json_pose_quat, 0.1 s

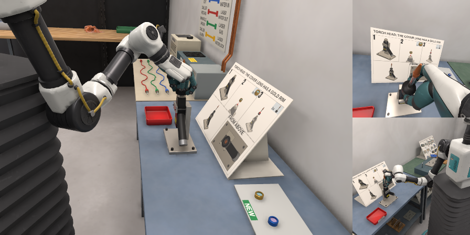R 474 -354 208, 37 4 -93, 11 -99 0, 34, tips 15 22 124, 24 72 126, 6 70 125, -10 40 61, -21 40 55. Base. Camera -329 -638 507, 84 31 -43, 37 -93 6
{"arm": {"position": [0.474, -0.354, 0.208], "rotation": [0.012, -0.980, -0.055, -0.190], "gripper": 0.034, "thumb": [0.015, 0.022, 0.124], "index": [0.024, 0.072, 0.126], "middle": [0.006, 0.070, 0.125], "ring": [-0.010, 0.040, 0.061], "little": [-0.021, 0.040, 0.055]}, "base": [0.000, 0.000, 0.000]}

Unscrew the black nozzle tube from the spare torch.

{"arm": {"position": [0.473, -0.357, 0.208], "rotation": [0.054, -0.944, -0.269, -0.183], "gripper": 0.019, "thumb": [0.017, 0.048, 0.116], "index": [0.022, 0.057, 0.122], "middle": [0.006, 0.059, 0.121], "ring": [-0.010, 0.040, 0.058], "little": [-0.021, 0.040, 0.053]}}
